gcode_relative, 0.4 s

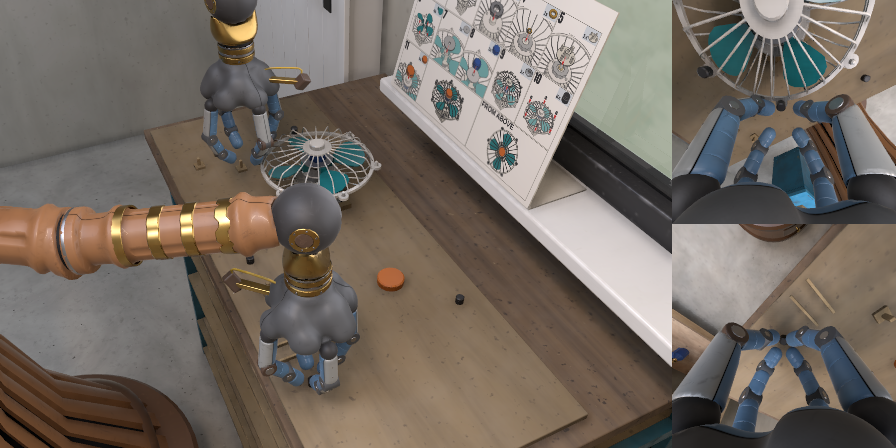R 448 -345 44, 0 0 -100, 100 0 0, 21, tips 0 -22 177, 18 0 177, 0 18 177, -18 0 177. L 516 100 130, 0 0 -100, 20 -98 0, 44, tips 0 32 179, 31 0 179, 0 -32 179, -32 0 179. Base. Camera 230 -881 819, 33 68 -65, 90 -43 0

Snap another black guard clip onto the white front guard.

T1 G91 G1 X0.2 Y0.6 Z-12.1 A0.0 B0.2 C0.0 S20.5
T2 G91 G1 X11.5 Y-4.5 Z17.0 A-0.1 B-0.1 C-24.1 S44.3
